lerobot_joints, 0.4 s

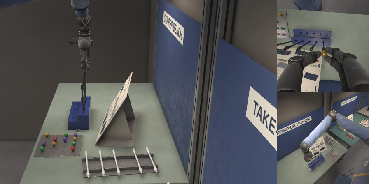R joints 105 6 -113 94 -67 13 105, 735 125 291, 0 0 -100, 29 96 0, 9, tips 0 -16 176, 15 15 178, -15 14 178. Torso joints 911. Base. Camera 267 -1819 866, 36 87 -34, 93 -37 3
{"j1.pos": 105.3, "j2.pos": 6.2, "j3.pos": -113.4, "j4.pos": 94.4, "j5.pos": -67.4, "j6.pos": 13.2, "j7.pos": 104.8, "grip.pos": 6, "thumb_x.pos": 0.0, "thumb_y.pos": -16.5, "thumb_z.pos": 176.5, "index_x.pos": 15.2, "index_y.pos": 15.0, "index_z.pos": 178.3, "middle_x.pos": -15.2, "middle_y.pos": 14.4, "middle_z.pos": 178.2, "t1.pos": 911.3, "forward.pos": 0.0, "left.pos": 0.0, "turn_left.pos": 0.0}

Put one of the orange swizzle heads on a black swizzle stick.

{"j1.pos": 104.8, "j2.pos": 6.1, "j3.pos": -113.7, "j4.pos": 93.9, "j5.pos": -67.2, "j6.pos": 13.0, "j7.pos": 104.4, "grip.pos": 0, "thumb_x.pos": 0.0, "thumb_y.pos": -13.3, "thumb_z.pos": 175.6, "index_x.pos": 15.2, "index_y.pos": 12.7, "index_z.pos": 177.3, "middle_x.pos": -15.2, "middle_y.pos": 12.7, "middle_z.pos": 177.5, "t1.pos": 911.4, "forward.pos": 0.0, "left.pos": 0.0, "turn_left.pos": 0.0}
